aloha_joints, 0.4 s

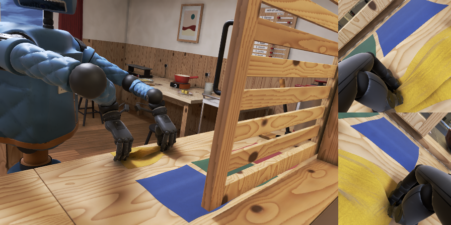R joints 91 28 -115 125 50 -102 147, 413 -164 19, 1 0 -100, 70 -71 1, 0, tips 15 38 122, 24 53 125, 6 46 124, -13 48 121. L joints 67 17 -76 86 49 -57 23, 553 -27 18, 1 -1 -100, -70 71 -2, 0, tips 16 -36 124, 24 -51 125, 6 -50 125, -13 -47 121. Torso joints 369. Camera 575 -1047 439, -1 97 -25, 99 5 12
[1.162, 0.301, -1.318, 1.497, 0.853, -1.001, 0.400, 0.00, 0.016, -0.036, 0.124, 0.024, -0.051, 0.125, 0.006, -0.050, 0.125, -0.013, -0.047, 0.121, 1.585, 0.495, -1.999, 2.179, 0.878, -1.781, 2.570, 0.00, 0.015, 0.038, 0.122, 0.024, 0.053, 0.125, 0.006, 0.046, 0.124, -0.013, 0.048, 0.121, 0.369]

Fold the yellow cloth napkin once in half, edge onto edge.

[1.159, 0.300, -1.320, 1.492, 0.853, -0.996, 0.398, 0.49, 0.016, -0.008, 0.125, 0.027, -0.085, 0.126, 0.006, -0.082, 0.126, -0.016, -0.086, 0.124, 1.579, 0.493, -2.005, 2.175, 0.875, -1.776, 2.573, 0.53, 0.017, 0.007, 0.124, 0.027, 0.085, 0.126, 0.006, 0.087, 0.126, -0.016, 0.083, 0.123, 0.368]
